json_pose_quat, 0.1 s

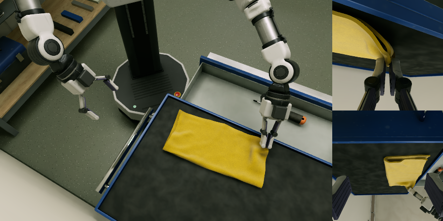R 659 -210 1117, 38 42 -83, -74 67 0, 96. L 884 221 1014, 63 -35 -69, 41 91 -9, 5. Camera 1087 -117 1766, -47 9 -88, 28 96 -5
{"right": {"position": [0.659, -0.210, 1.117], "rotation": [0.269, -0.390, 0.872, 0.121], "gripper": 0.096}, "left": {"position": [0.884, 0.221, 1.014], "rotation": [0.372, 0.179, 0.903, -0.123], "gripper": 0.005}}

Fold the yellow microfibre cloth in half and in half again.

{"right": {"position": [0.660, -0.210, 1.117]}, "left": {"position": [0.884, 0.222, 1.015], "rotation": [0.371, 0.179, 0.903, -0.124], "gripper": 0.000}}
